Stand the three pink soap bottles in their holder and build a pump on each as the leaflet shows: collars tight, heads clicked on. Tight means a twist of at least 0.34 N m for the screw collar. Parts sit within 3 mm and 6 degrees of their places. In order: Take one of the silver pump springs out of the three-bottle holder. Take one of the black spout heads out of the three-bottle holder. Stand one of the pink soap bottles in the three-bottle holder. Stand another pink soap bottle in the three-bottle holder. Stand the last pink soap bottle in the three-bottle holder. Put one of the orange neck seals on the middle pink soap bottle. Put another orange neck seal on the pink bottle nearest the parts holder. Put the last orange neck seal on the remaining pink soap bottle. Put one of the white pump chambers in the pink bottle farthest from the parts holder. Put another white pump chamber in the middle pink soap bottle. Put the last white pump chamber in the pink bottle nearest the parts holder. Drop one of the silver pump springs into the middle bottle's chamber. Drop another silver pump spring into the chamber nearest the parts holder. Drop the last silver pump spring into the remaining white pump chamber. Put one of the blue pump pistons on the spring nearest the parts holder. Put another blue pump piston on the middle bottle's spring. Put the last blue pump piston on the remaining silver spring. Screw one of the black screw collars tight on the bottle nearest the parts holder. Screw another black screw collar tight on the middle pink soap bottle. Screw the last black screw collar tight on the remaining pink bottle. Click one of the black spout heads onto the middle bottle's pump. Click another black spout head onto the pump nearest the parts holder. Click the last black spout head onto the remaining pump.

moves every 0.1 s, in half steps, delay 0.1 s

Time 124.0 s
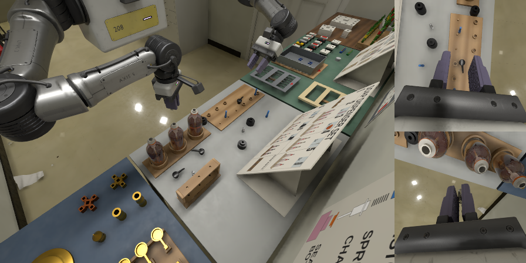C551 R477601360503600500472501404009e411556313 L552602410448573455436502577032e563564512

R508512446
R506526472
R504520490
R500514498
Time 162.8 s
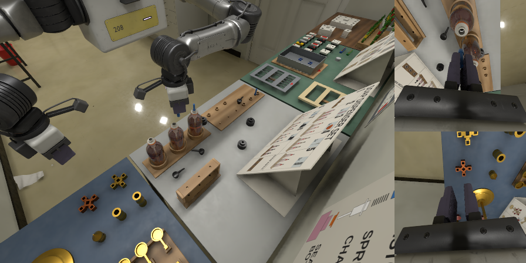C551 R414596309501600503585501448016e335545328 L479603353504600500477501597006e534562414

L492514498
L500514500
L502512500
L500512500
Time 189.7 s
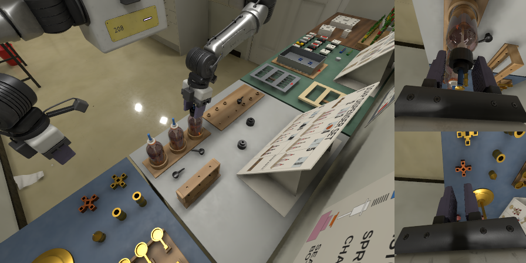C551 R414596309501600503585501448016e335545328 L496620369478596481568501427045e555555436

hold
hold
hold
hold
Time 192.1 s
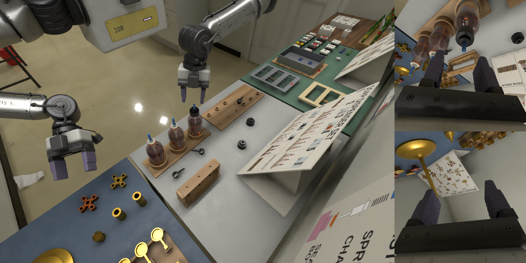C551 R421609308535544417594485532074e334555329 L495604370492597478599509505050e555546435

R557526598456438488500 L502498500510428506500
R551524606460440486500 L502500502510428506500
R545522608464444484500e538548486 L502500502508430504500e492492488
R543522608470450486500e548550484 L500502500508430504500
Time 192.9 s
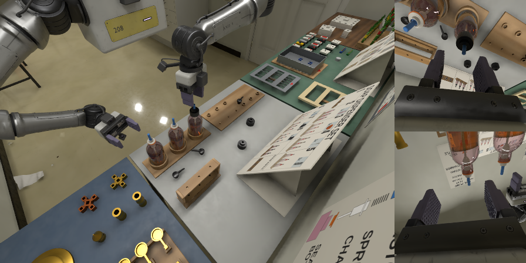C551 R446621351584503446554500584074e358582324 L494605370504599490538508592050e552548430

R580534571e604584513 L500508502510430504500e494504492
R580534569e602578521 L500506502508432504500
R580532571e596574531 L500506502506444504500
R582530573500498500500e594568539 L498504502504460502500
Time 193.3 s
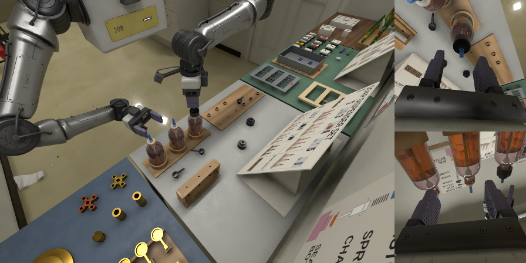C551 R464628366584502446554500584074e380599329 L493606369504600498491502600050e551549429

R582532569e590562545 L498504500502480502500
R580530559e584550547
R570518528e562526528 L500500500500500500500
R554506498e540504508
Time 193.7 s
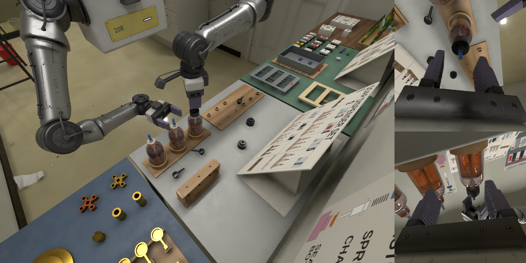C551 R479633378585502447553500585074e397610338 L493606369503600500482501598050e550550429

R528500486
R508500492
hold
hold
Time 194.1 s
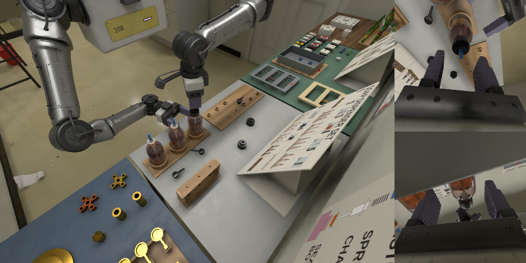C551 R484634376585503447553500585074e400609337 L493606369503600500482501598050e550550429

R516500490
R532500478
R544500472
R546500472500500502500
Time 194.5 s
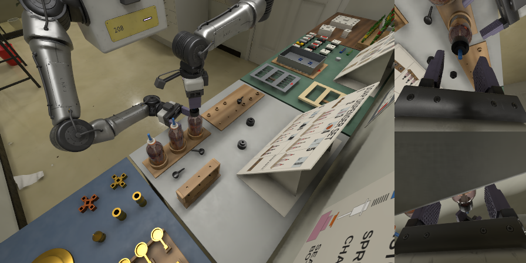C551 R490634373585502447553500585074e402608337 L493606369504600500482501598050e550550429

R542500474
R534500480
R520500488e516492496
hold
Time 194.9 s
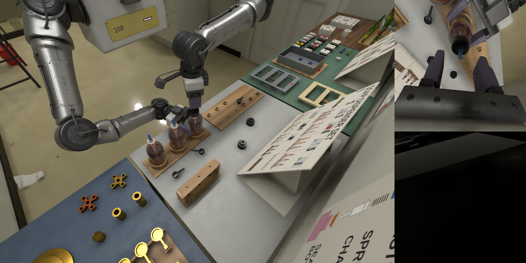C551 R497634368585503447553501585074e406607336 L493606369504600500482501598050e550550429

hold
R498500500502500500460
R500500500500500500460
R500500500500500500460
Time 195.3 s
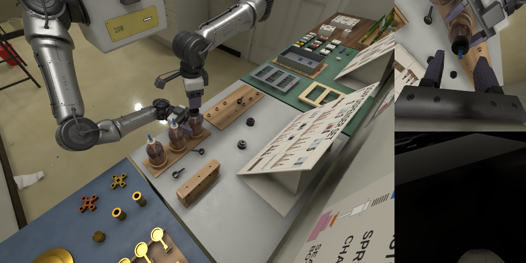C551 R497634368585503447553500585074e407606336 L493606369503600500482501598050e550550429

hold
R500500500500500500460
R500500500500500500460
R500500500500500500490
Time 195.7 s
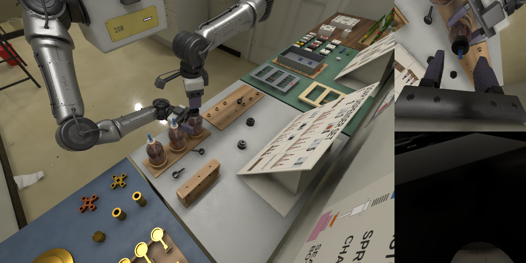C551 R497634368585503447553500585056e407606336 L493606369503600500482501598050e551550429

R500500500500500500490
R500500500500500500490
hold
hold
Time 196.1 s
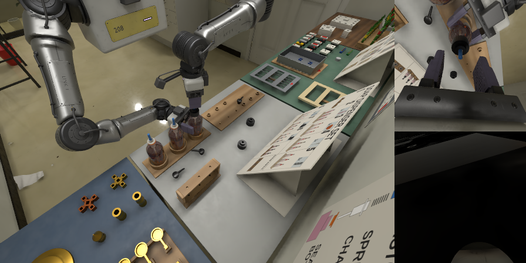C551 R497634368585503447553500585056e407606336 L493606369503600500482501598050e551550429

hold
hold
hold
hold
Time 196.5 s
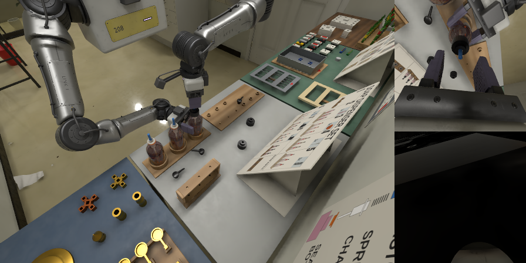C551 R497634368585503447553500585056e407606336 L493606369503600500482501598050e551550429

hold
hold
hold
L500518500
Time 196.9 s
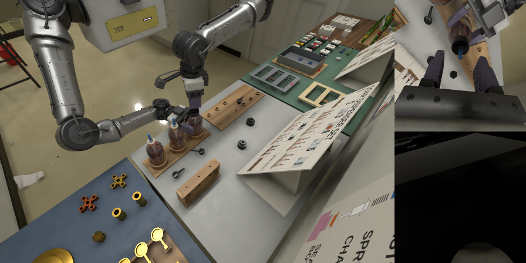C551 R497634368585503447553500585056e407606336 L493606369503600500482501598050e551550429

L500538500
L500552502
L502550500
L500540500
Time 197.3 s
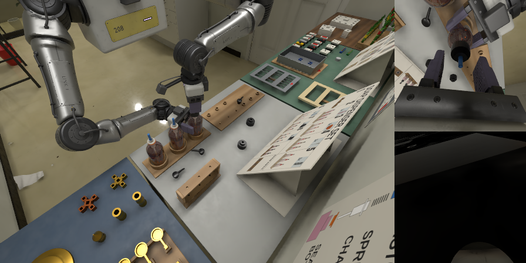C551 R497634368585503447553500585056e407606336 L493614369503600500482501598050e550556429

L500528500
L500520500498498500500
L500514500
L500508500500500500500
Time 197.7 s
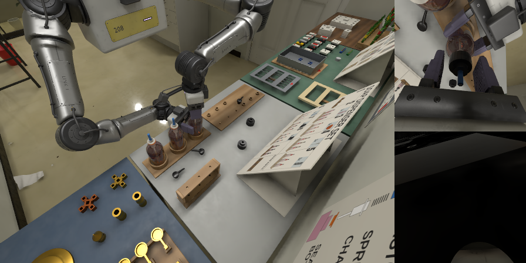C551 R497634368585503447553500585056e407606336 L493620369503600499481502598050e549559429

hold
hold
L500500500500500500460
L500500500500500500460
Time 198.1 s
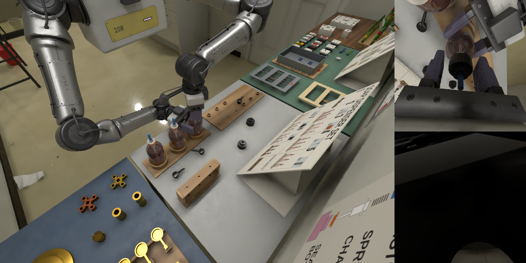C551 R497634368585503447553500585056e407606336 L493621369503600499481501598050e549559429

L500500500500500500460
hold
hold
hold
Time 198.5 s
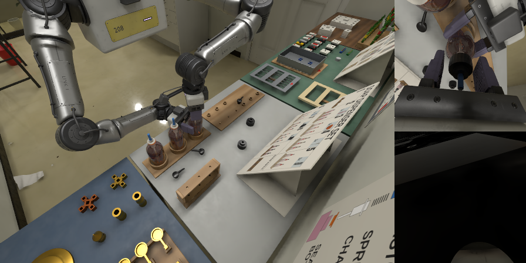C551 R497634368585503447553500585056e407606336 L493621369503600499481501598050e549559429

hold
L500500500500500500460
L500500500500500500465
hold
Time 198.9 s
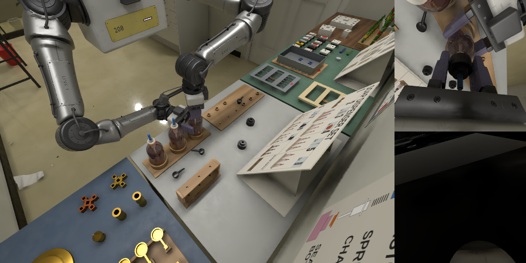C551 R497634368585503447553500585056e407606336 L493621369503600499481501598035e549559429

hold
hold
L500500500500546500500e500490498
L500500500500590500500
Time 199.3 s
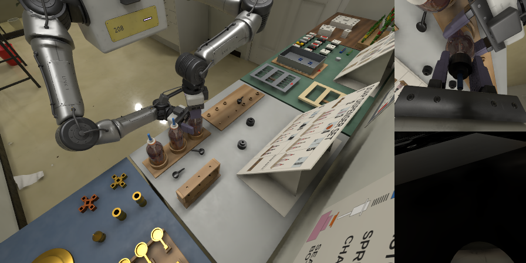C551 R497634368585503447553500585056e407606336 L493621369503600499494501600035e549558429

L500500500500610500500
L500498500500610500500e500482496
L500498500500610500500
L500498500500612500500
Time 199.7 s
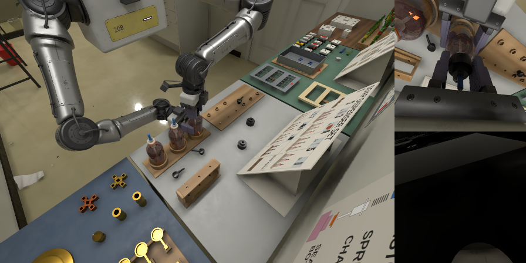C551 R497634368585503447553500585056e407606336 L494621371501600497568502573035e549555428

L500500500500612500500e500482496
L500500500500610500500
L500500500500610500500
L500500500500612500500
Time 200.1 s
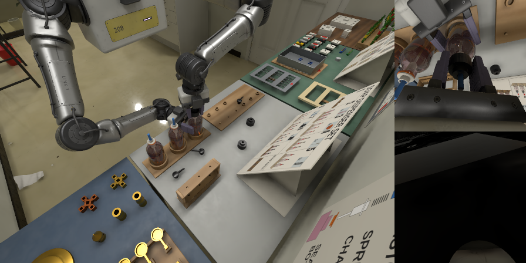C551 R497634368585503447553500585056e407606336 L496621371498600497600502500035e549552427

L500500500500612500500e498486496
L502500500500610500500
L500500500500610500500
L500500500500612500500e500486498
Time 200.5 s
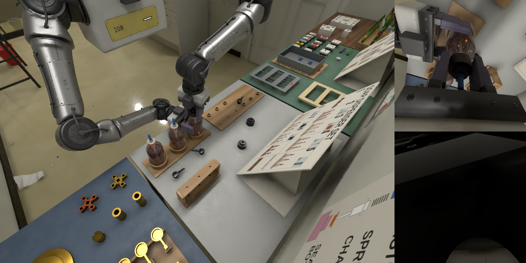C551 R497634368585504447553500585056e407606336 L497621371496600499576502435035e549550427

L500500500498612500500
L500498500498612500500
L500498500500612500500
L500498500500612500500e496486494
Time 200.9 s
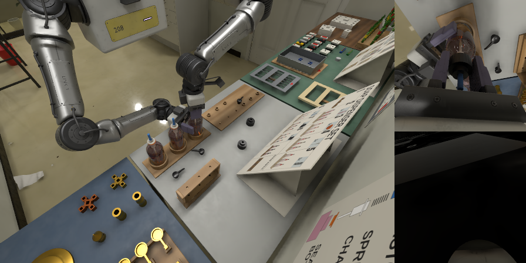C551 R497634368585503447553500585056e407606336 L498621369496600501503501400035e549549426

L500498498498610500500
L500500500498610500500
L500500500500612500500
L502500500500612500500e498486496
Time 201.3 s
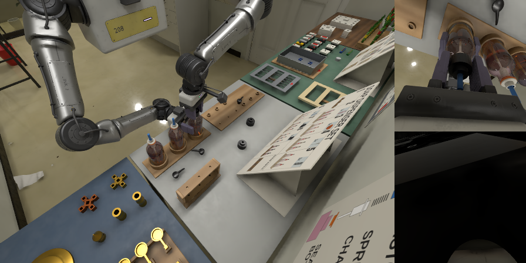C551 R497634368585503447553500585056e407606336 L497621367499600504422501437035e548547425

Re500498500 L502500500500610500500
L500500500498610500500
L500500500498602500500
L500500500500588500500
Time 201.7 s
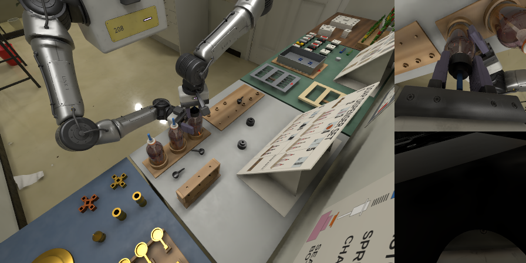C551 R497634368585503447553500585056e407606336 L495621367501600503400501503035e548544425

L500498500500552500500
L500498500500520500500
hold
hold
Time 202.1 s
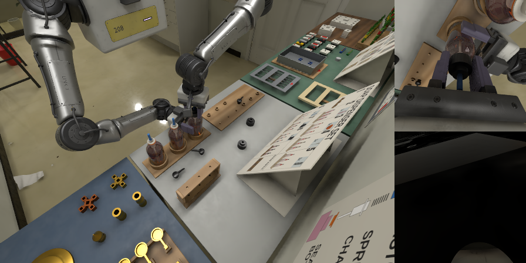C551 R497634368585503447553500585056e407606336 L494622367502600503406501535035e548544425

hold
hold
hold
hold
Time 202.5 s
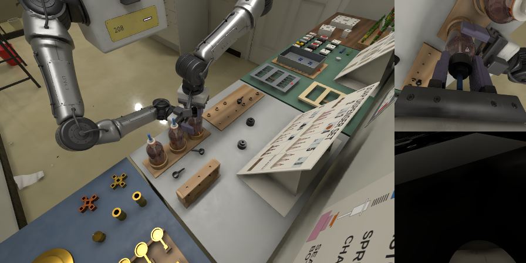C551 R497634368585503447553500585056e407606336 L494622367502600503406501534035e548544425

hold
L502496500500500500514
L502496500500500500510
hold
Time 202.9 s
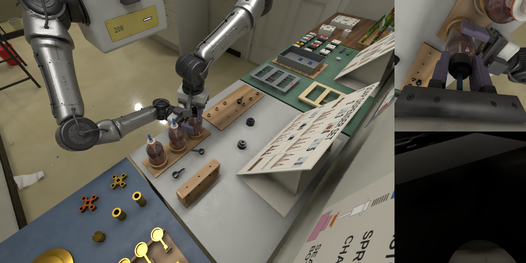C551 R497634368585503447553500585056e407606336 L494621367502600503406501534035e548544425

L500498498
hold
hold
L500500502500476500500
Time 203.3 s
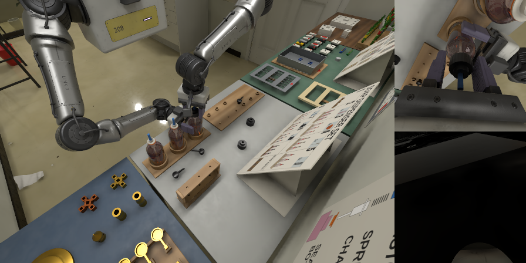C551 R497634368585503447553500585056e407606336 L495621367502600503406501534045e548544425

L500500500500436500500
L500500500500406500500e500502500
L500500500500396500500
L500500500500396500500
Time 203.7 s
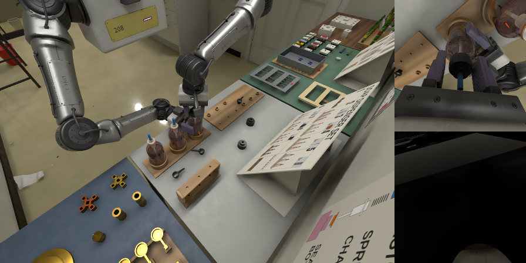C551 R497634368585503447553500585056e407606336 L496621367501600503401501485045e548545425

L500500500500396500500
L500500500500394500500e498504498
L500500500500394500500
L500500500500396500500
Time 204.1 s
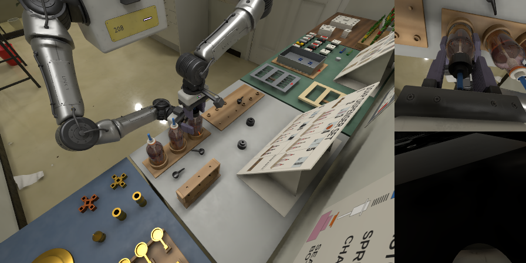C551 R497634368585503447553500585056e407606336 L497621367498600503440501420045e548546426

L500502500500396500500
L498500500500396500500e500504500
L498500500500396500500
L500500500500396500500
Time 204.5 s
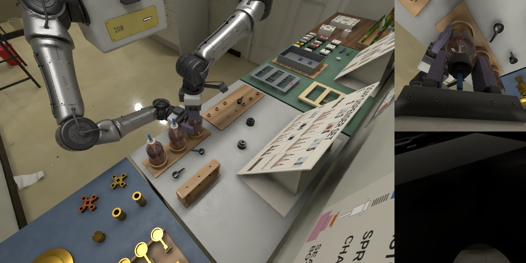C551 R497634368585503447553500585056e407606336 L498621369497600500522501402045e549548426

L500500500500394500500
L500500500500396500500e498506498
L500500500500396500500
L500500500500396500500
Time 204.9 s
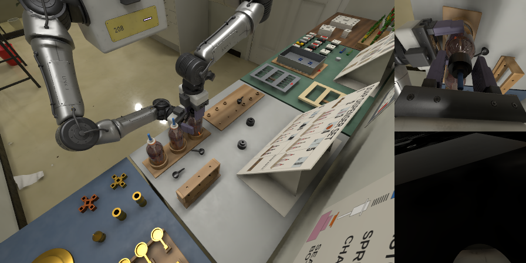C551 R497634368585503447553500585056e407607336 L497621371497600498584501445045e549550427

L500500500500396500500e500510502
L500500500500396500500
L500500500500394500500
L500500500500394500500e502512504
